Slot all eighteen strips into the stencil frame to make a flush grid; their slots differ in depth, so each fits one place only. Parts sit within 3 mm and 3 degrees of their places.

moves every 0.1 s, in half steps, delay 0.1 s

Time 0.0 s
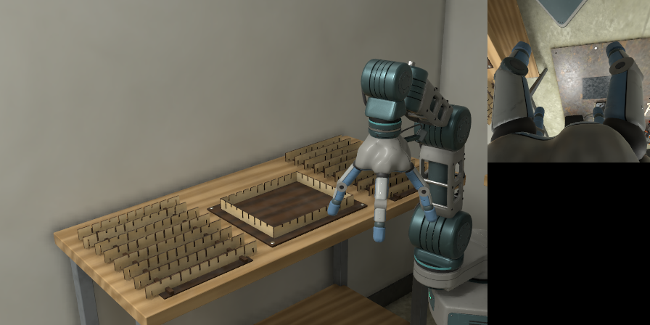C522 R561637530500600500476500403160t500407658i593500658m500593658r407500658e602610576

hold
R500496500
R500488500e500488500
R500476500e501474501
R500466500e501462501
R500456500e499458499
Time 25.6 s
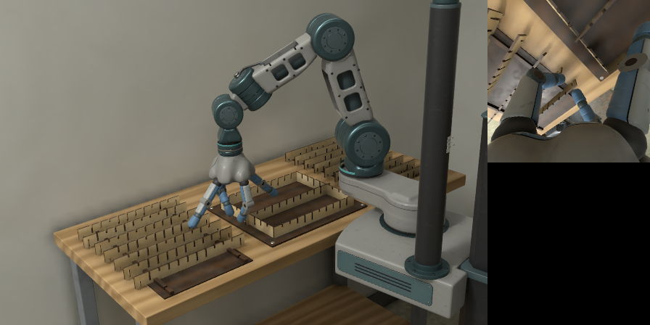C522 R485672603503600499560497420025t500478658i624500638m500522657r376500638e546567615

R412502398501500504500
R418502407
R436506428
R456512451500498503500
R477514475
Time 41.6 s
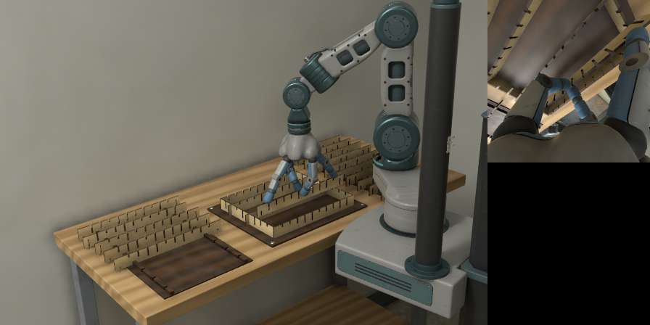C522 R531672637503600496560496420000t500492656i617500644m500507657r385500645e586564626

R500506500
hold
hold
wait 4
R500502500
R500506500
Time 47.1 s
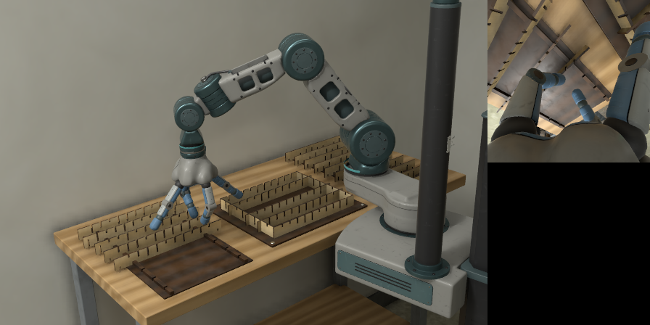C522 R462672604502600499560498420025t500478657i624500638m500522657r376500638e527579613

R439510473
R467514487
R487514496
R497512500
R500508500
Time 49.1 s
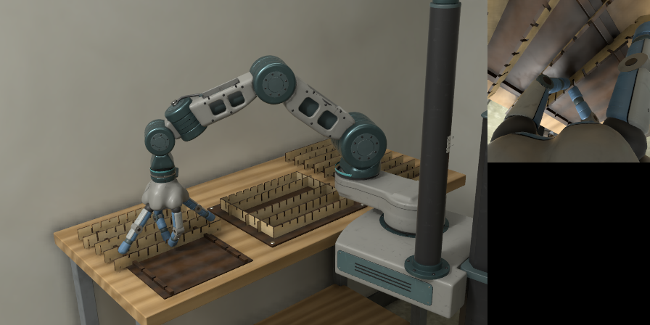C522 R447682597500600500560500420002t500491658i624500638m500512658r376500638e512589607

R500460500t500515489i497500503m500474482r504500504
R501452501t500525480i494500505m500461467r507500506
R504456504500506500500t500528478i493500506m500459463r507500506
R511468508501514499500i493500505r507500505
R526482520500532497500t500527480i493500505r507500505
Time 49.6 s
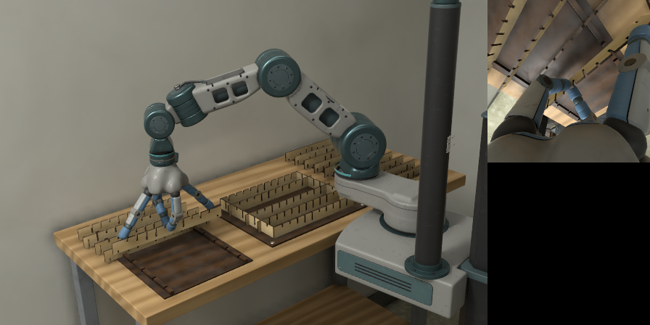C522 R447672598500600500558500419000t500493656i619500642m500509656r381500643e515585608

R540494531499550499500i493500505r507500505
R554498542499566501500i493500505r507500505
R562500548500574500500
R565500548499578499500i493500505
R564500549499580499500
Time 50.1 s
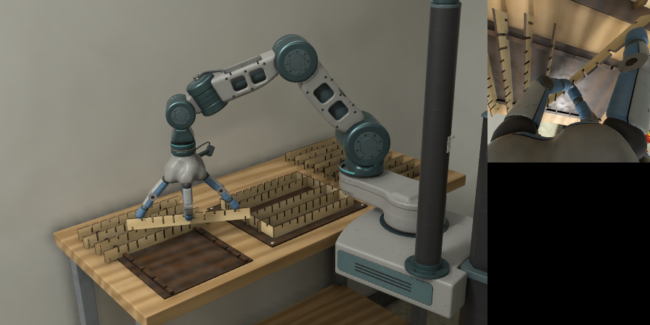C522 R460671608500600500507500400000t500493656i616500645m500509656r383500644e526578613

R565498551499580499500
R565498551497580500500t500526480i493500505r507500505
R565500548497580500500e558484530
R565500548499580499500
R565500551499580499500
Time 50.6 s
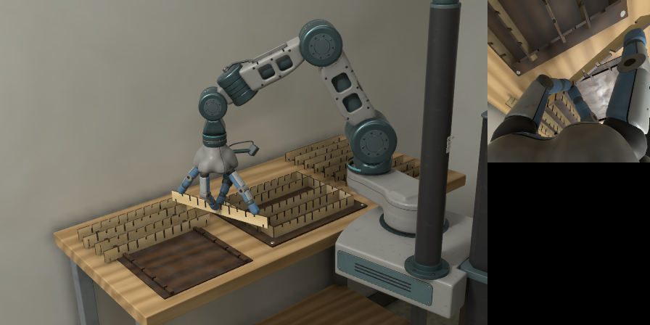C522 R478671621498600499436498423000t500493656i615500646m500509656r384500644e541572621

R564500549499580499500
R564500549500580500500i493500505r507500505
R564498549500580500500
R565498548499580501500
R564500549499580501500
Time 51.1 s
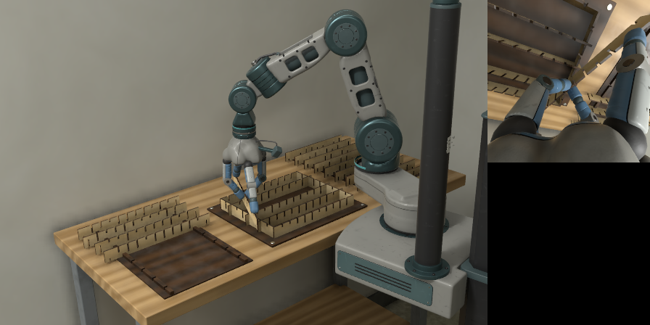C522 R495670634497600500401497488000t500493656i615500646m500509656r384500645e557567625

R564500549500580500500
R564500549500578500500
R562500548500576500500
R560500545500572500500
R548500537500560500500
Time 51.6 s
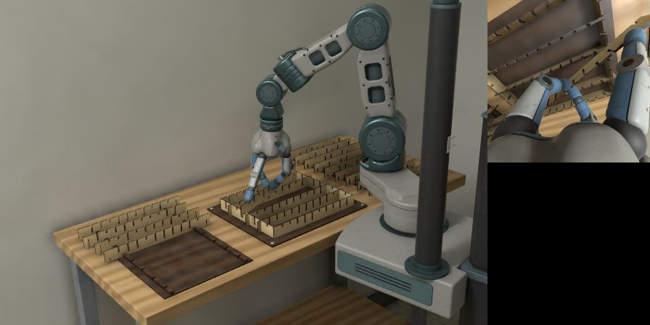C522 R513671647496600502418495557000t500493656i615500645m500509656r384500645e571565627

R535500527500546500500
R521504515501528499500
R511508508501514499500
R503510503
R501510501i493500505m500459462
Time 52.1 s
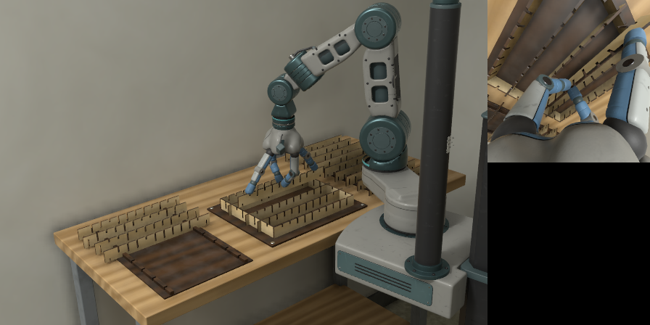C522 R520672652497600504440495580000t500493656i615500645m500509656r384500645e576565627

R500508500
hold
R500502500
hold
hold
hold
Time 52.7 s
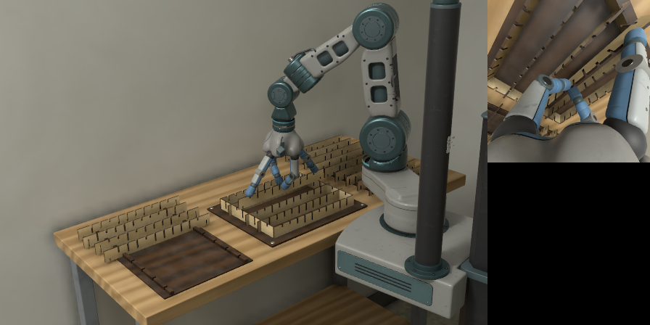C522 R520673652497600504440495579000t500493656i615500646m500509656r384500645e575565627

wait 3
R501502499
R503504500499500499500
R503506500
R500508500
R500510500
R500512500
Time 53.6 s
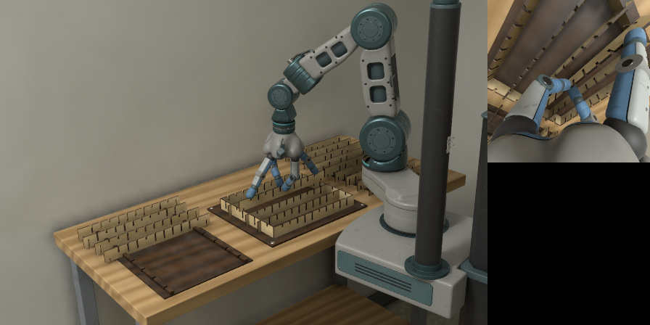C522 R520675652498600503440496580000t500493656i615500646m500509656r384500645e574565628

R500512500
R500512500
R500510500
R500510500t500525481
R500510500
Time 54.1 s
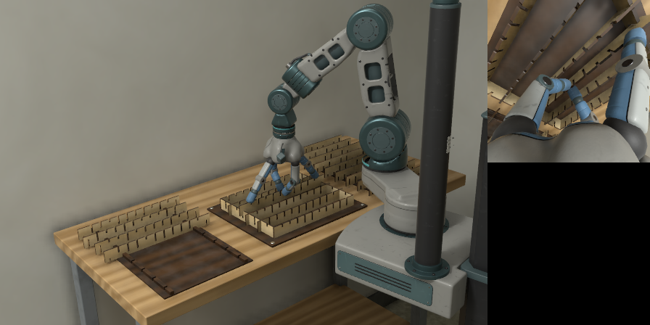C522 R520678652498600503440496580000t500493656i615500646m500509656r384500645e572565629

R500512500
R500512500
R500510500
R500510500
R500510500
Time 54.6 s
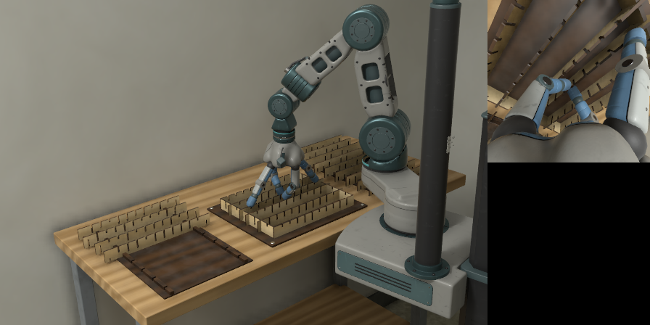C522 R520681652498600503440496580000t500493656i615500646m500509656r384500645e569566630

R500506500
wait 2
Rt500514492i497500503m500476484r504500503
Rt500499500i499500500m500499500r501500500
Rt500498500m500502500r501500500
Rt500496500m500504500r500500501
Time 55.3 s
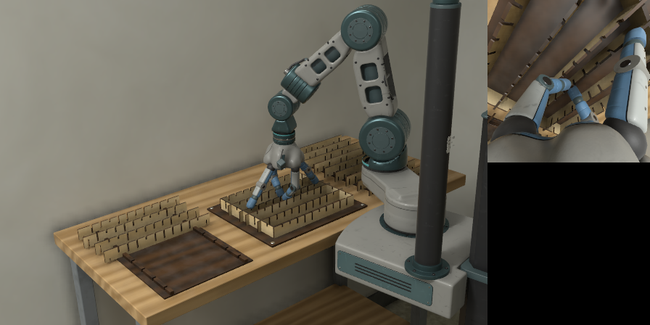C522 R520682652498600503440496580000t500492656i616500645m500510657r384500645e569566630

Rt500488500m500510499r498500499
R501502499t500485501i500500499m500511500r495500496
R503502497500500500500t500483502i509500492m500508500r494500494
R504502496t500483504i510500491
R506502494t500483505i506500494
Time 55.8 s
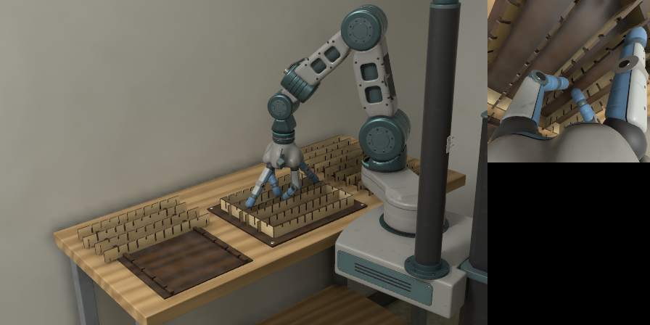C522 R519682653497600504440495580016t500486653i618500644m500521657r379500641e569566630

R507500493t500483506i502500498
R507494493t500483507r499500499
R507486493t500483507
R506478491t500483507
R501468490t500485506e524498496
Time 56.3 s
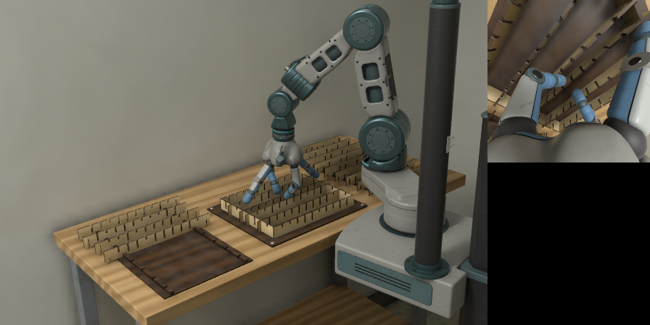C522 R519680653497600504440495580024t500479656i624500638m500522657r376500639e570566629

R480468483
R450470473t500506499
R418480455499500499500t500512497
R394492440t500512497
R381500432499500499500
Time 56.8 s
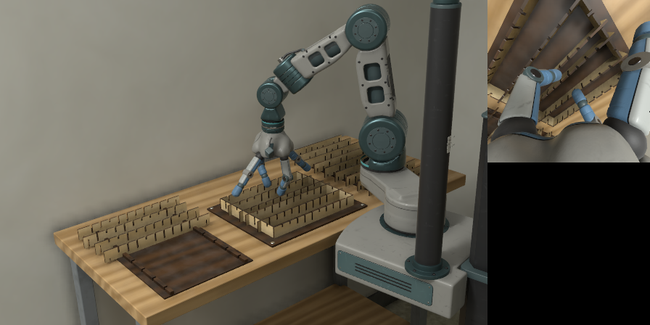C522 R510672646498600503440496580031t500471660i624500638m500522657r376500638e568565627

R374502431499500499500
R373500430497500500500t500501499
R374500428
R374500428499500501500
R374500428
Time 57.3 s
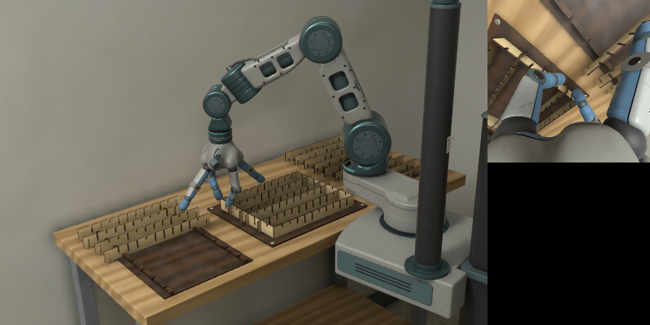C522 R477672628500600501440499580025t500478657i624500638m500522657r376500638e539571621

R377500431499498501500
R385502437
R405506448499500501500
R429508461
R456510476
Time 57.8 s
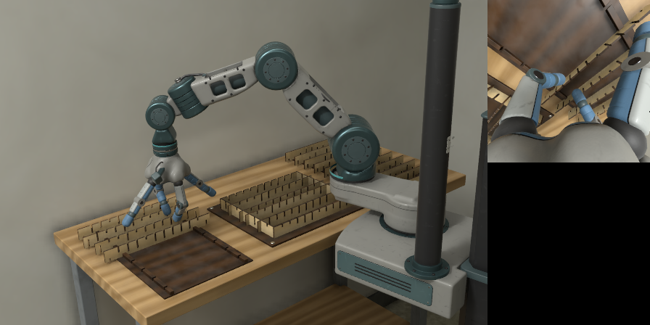C522 R445673611501600500440500580025t500478657i624500638m500522657r376500638e513583610

R479514490
R492514497
R499510501500500500500
hold
R500502500
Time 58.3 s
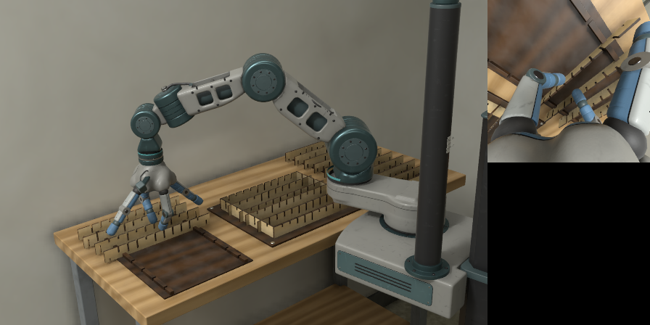C522 R439676607500600500440500580025t500478657i624500638m500522657r376500638e507588608

hold
hold
hold
R501510501t500505500m500496500
R501520501
R500526500t500505500
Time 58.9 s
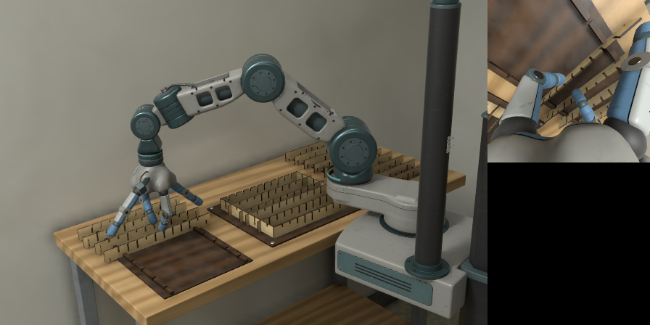C522 R439677607500600500440500580023t500479657i624500638m500521657r376500638e507588608

R500526500t500505500m500496500e497514506
R500520500t500505500m500496500
R499512501t500505500m500496500
R499504499t500505500m500496500
Rt500505500m500496500
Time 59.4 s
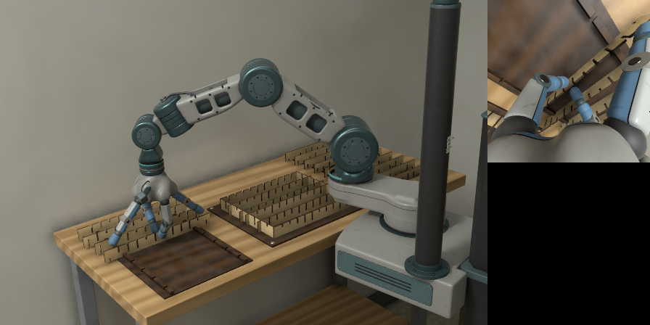C522 R439682608501600500440500580008t500488657i624500638m500515657r376500638e506591608

R501500501t500505500m500496500
R501498501m500496500
R500488500t500506496i499500501m500492495
R500476500t500517488i494500505m500474482r503500503
R500460500t500526479i493500506m500461467r506500505
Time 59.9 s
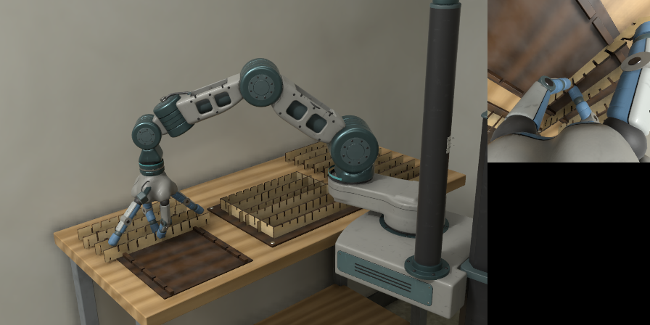C522 R439682607500600500440500580000t500493658i624500638m500512658r376500638e506590608

R501452501t500528478i493500506m500460464r507500506
R506456506i493500505m500460465r507500505
R517468514i493500505r507500505
R540482534500500500500i493500505r507500505
R562494556501500501500i493500505r507500505
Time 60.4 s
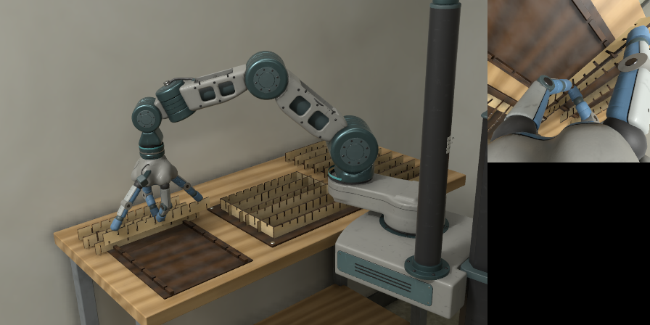C522 R441671609500600500440500580000t500494656i617500644m500510656r382500643e510586609

R582498573
R595500583
R599500587500500500500t500526480r507500505
R599498587503500500500
R601498586
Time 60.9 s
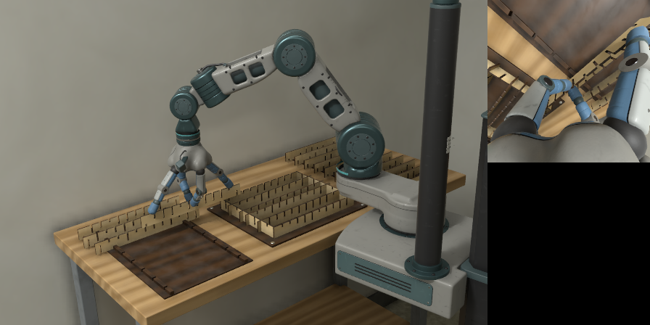C522 R462671628499600501440498580000t500494656i617500644m500510656r383500644e529576620

R599500585
R599500587500500500500
R599500587501500501500
R596498585e575490532
R591500579e567494529
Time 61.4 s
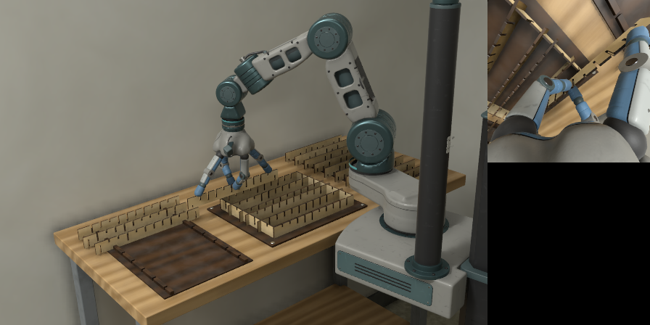C522 R490671651497600502439496579000t500494656i617500644m500510656r383500644e551569630

R575500566501502499500e551494522
R555502549
R533504530
R516508516
R506510506
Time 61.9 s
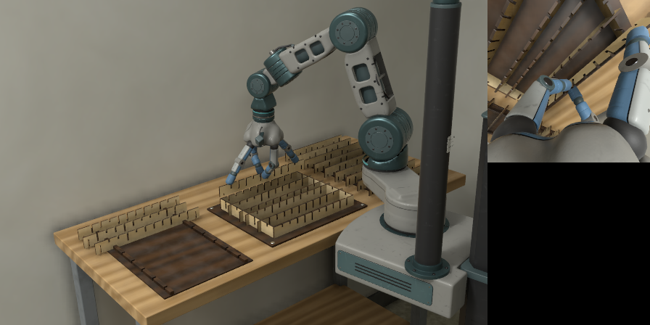C522 R507671667497600503440496580000t500494656i617500644m500510656r383500644e563568635

R501510501
R500506500
R499504499
hold
hold
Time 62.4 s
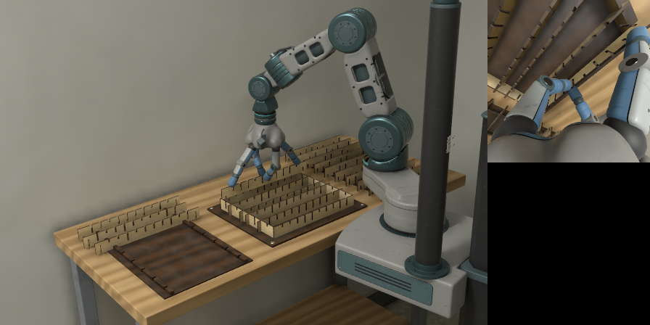C522 R508673667498600503440496580000t500494656i617500644m500510656r383500644e562568636

R500500500m500460464r507500505
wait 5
R501502499
R501506496500498500500
R501508496
R501508499
R500510500
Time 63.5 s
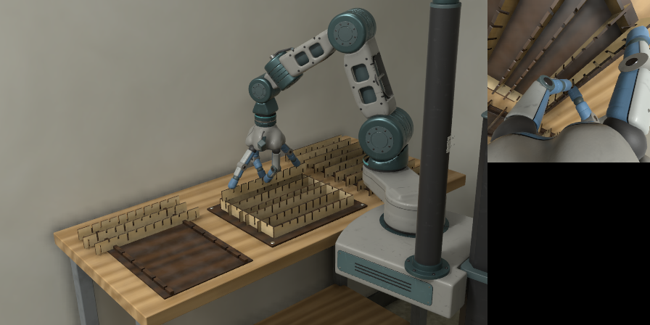C522 R508674667497600503439496579000t500494656i617500644m500510656r384500645e562568636

R500512500
R500512500
R500510500
R500510500
R500512500
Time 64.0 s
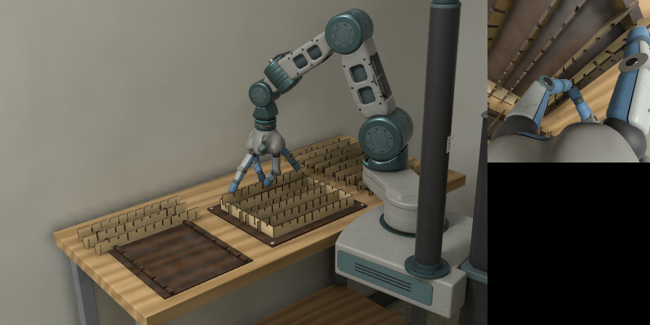C522 R508677667498600503439496579000t500494656i617500644m500510656r384500645e561569637

R500512500
R500512500
R500510500
R500510500
R500510500
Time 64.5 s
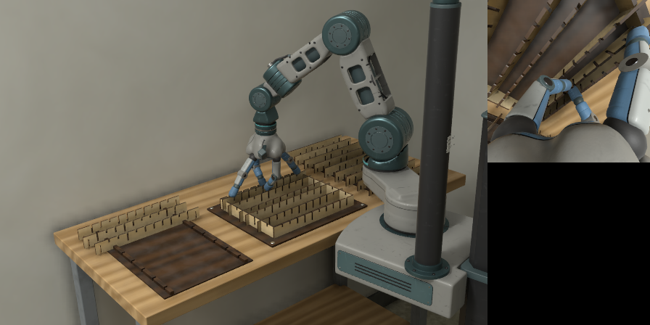C522 R508681667498600503439496579000t500494656i617500644m500510656r384500645e559570637

R500510500t500526481m500459463r507500505
R500506500
hold
hold
Rt500514491i497500503m500477484r503500503
R500500500t500500499i499500500m500501500r500500499
